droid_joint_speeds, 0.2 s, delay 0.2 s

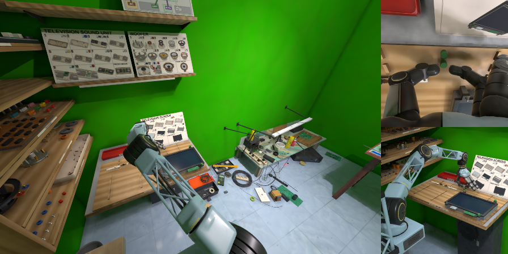R joints -27 70 -40 52 35 69 86, 943 157 36, 0 -9 -100, 0 -100 9, 19, tips 0 -22 158, 30 119 162, 0 20 160, -30 125 157. Torso joints 507. Base. Camera 22 167 840, 77 -34 -54, -40 -91 0

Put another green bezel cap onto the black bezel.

[0.00, 0.00, 0.00, 0.01, 0.00, -0.01, 0.00, 0.88, 0.000, 0.000, 0.000, 0.000, 0.000, 0.000, 0.000, 0.000, 0.000, 0.000, 0.000, 0.000, 0.000, 0.000, 0.000, 0.00]
